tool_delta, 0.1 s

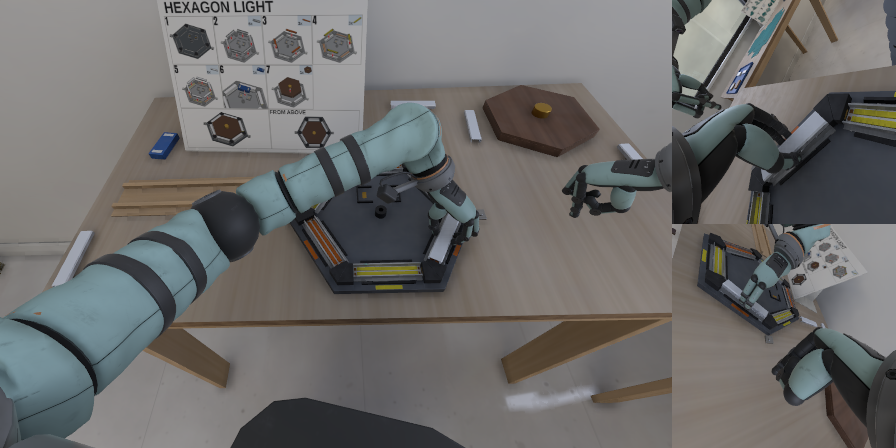R 362 394 302, 1 100 0, -72 1 70, 0, tips 18 37 67, 15 38 104, 5 37 62. L 179 462 308, 2 100 1, -87 1 49, 20, tips 13 -23 104, 18 -56 105, 4 -57 105. Base. Head 12 46. Camera 493, -3 81 59, 100 3 0

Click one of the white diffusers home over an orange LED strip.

R500500500t501501500i500501501m500499500 L500500502500500500484t502483494i499510497m500506498 B500500500
